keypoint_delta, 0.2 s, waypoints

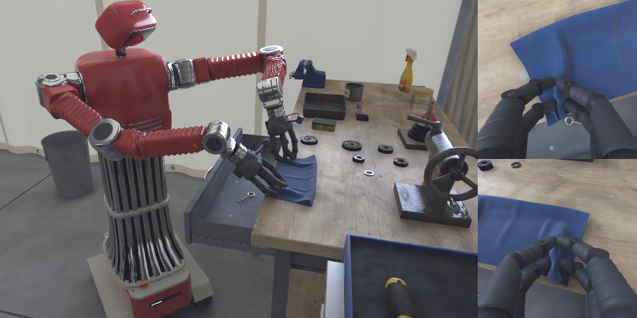R 121 563 941, 76 66 0, 0 0 -100, 0, tips 18 -7 147, 18 6 148, -18 11 147, -18 -18 148. L 174 569 1150, 29 94 -18, -53 0 -85, 0, tips 18 4 147, 18 -10 147, -18 -10 147, -18 18 147. Camera 744, 0 45 89, 100 -1 0

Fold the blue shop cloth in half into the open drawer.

R502502501500501499500501499t500508499i500494499m500491499r500504499 L501504498500499502500499502t500496499i500508500m500507500r500498499
